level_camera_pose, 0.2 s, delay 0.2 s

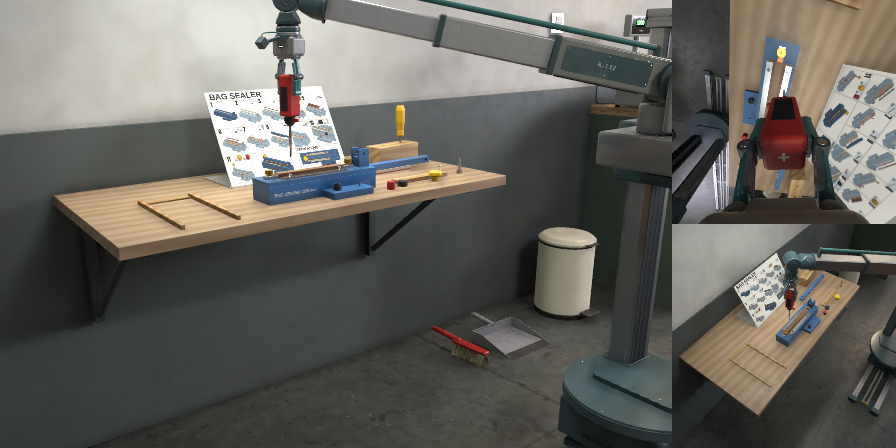R -125 121 1735, -1 100 0, -77 -1 64, 41. Base. Camera 1227, 0 27 96, 100 1 0
R469530684499600500423499564041 B500500500

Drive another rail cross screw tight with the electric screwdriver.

R488532698500600500423500564030
